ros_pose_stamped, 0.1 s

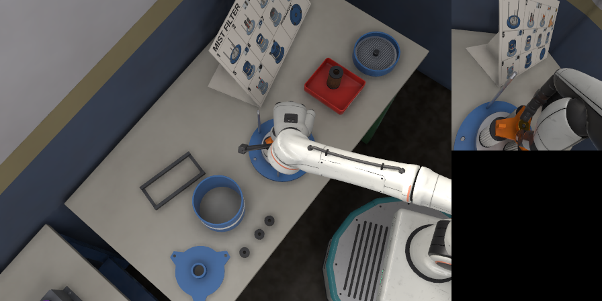R 574 -173 990, 0 0 -100, 18 -98 0, 4, tips 19 48 176, 24 83 177, 9 63 99, -14 58 88, -31 58 79. Camera 474 298 2308, 18 -27 -95, -95 -29 -9
pose: {position: {x: 0.5741, y: -0.1726, z: 0.9900}, orientation: {x: -0.996, y: -0.089, z: -0.001, w: 0.002}}
gripper: {position: 0.0039}
thumb: {thumb_x: 0.0185, thumb_y: 0.0477, thumb_z: 0.1761}
index: {index_x: 0.0241, index_y: 0.0826, index_z: 0.1766}
middle: {middle_x: 0.0095, middle_y: 0.0633, middle_z: 0.0987}
ring: {ring_x: -0.0143, ring_y: 0.0583, ring_z: 0.0879}
little: {little_x: -0.0307, little_y: 0.0580, little_z: 0.0789}

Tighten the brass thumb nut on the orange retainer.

pose: {position: {x: 0.5739, y: -0.1721, z: 0.9894}, orientation: {x: -0.996, y: -0.089, z: -0.001, w: 0.002}}
gripper: {position: 0.0074}
thumb: {thumb_x: 0.0228, thumb_y: 0.0432, thumb_z: 0.1761}
index: {index_x: 0.0218, index_y: 0.0880, index_z: 0.1771}
middle: {middle_x: 0.0095, middle_y: 0.0632, middle_z: 0.0982}
ring: {ring_x: -0.0144, ring_y: 0.0584, ring_z: 0.0874}
little: {little_x: -0.0303, little_y: 0.0580, little_z: 0.0784}
